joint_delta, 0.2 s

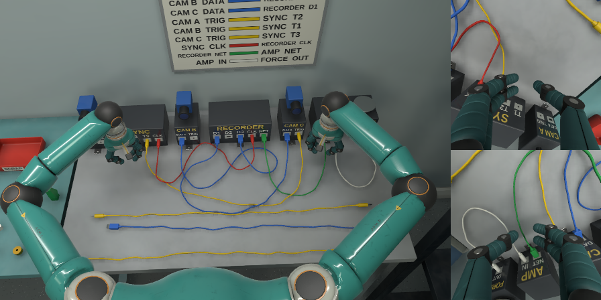R joints 112 82 -76 87 95 -87 -32, 586 -361 878, 9 -4 -100, 44 90 0, 24, tips 0 -21 146, 12 20 147, -12 20 147. L joints 103 69 -57 93 87 -98 -16, 581 255 879, 9 3 -100, -46 89 -1, 23, tips 0 21 145, 12 -20 146, -12 -20 147. Torso joints 350. Base. Camera -140 -69 1913, 58 1 -81, -2 -100 -3

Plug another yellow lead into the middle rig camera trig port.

R491542504534512493584500t500500500i500499500m500500500 L483536512546516491604501t500500500i500500500m500501500 B500500500
